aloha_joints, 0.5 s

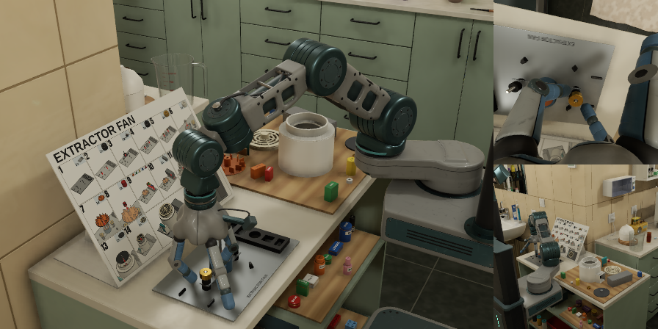R joints -25 -43 46 71 0 63 13, 393 520 49, 0 0 -100, 57 82 0, 32, tips 0 -25 157, 124 0 138, 0 26 158, -124 0 138. Torso joints 520. Base. Camera -175 1286 797, 46 -75 -47, -86 -51 -1
[-0.440, -0.742, 0.801, 1.243, -0.005, 1.096, 0.221, 0.20, 0.000, -0.025, 0.157, 0.124, 0.000, 0.138, 0.000, 0.026, 0.158, -0.124, 0.000, 0.138, 0.520, 0.000, 0.000, 0.000]

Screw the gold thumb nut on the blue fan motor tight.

[-0.440, -0.742, 0.801, 1.243, -0.005, 1.096, 0.223, 0.13, 0.000, -0.023, 0.157, 0.124, 0.000, 0.138, 0.000, 0.017, 0.158, -0.124, 0.000, 0.139, 0.520, 0.000, 0.000, 0.000]
